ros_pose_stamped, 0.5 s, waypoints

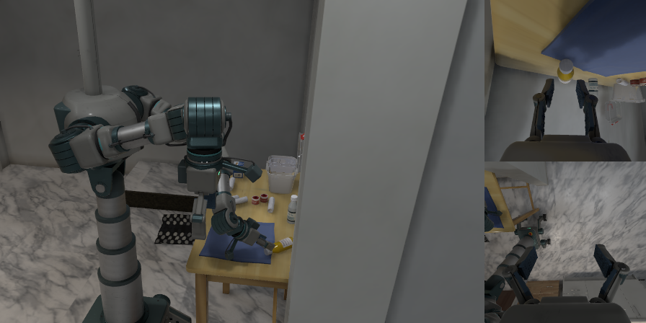R 450 -528 461, 0 0 -100, 0 -100 0, 96. L 565 -37 64, 60 48 -64, -62 78 0, 40. Base. Camera 583 -1177 909, -9 90 -43, 99 11 4
right_pose: {position: {x: 0.4501, y: -0.5278, z: 0.4609}, orientation: {x: -1.000, y: 0.000, z: 0.000, w: 0.000}}
right_gripper: {position: 0.0960}
left_pose: {position: {x: 0.5648, y: -0.0367, z: 0.0640}, orientation: {x: -0.298, y: 0.854, z: 0.140, w: 0.402}}
left_gripper: {position: 0.0400}
base: {forward: 0.0000, left: 0.0000, turn_left: 0.000}

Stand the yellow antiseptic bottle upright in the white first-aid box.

right_pose: {position: {x: 0.4503, y: -0.5276, z: 0.4609}, orientation: {x: -1.000, y: 0.000, z: 0.000, w: 0.000}}
left_pose: {position: {x: 0.5720, y: -0.0289, z: 0.0262}, orientation: {x: -0.298, y: 0.854, z: 0.139, w: 0.402}}
base: {forward: 0.0000, left: 0.0001, turn_left: 0.000}
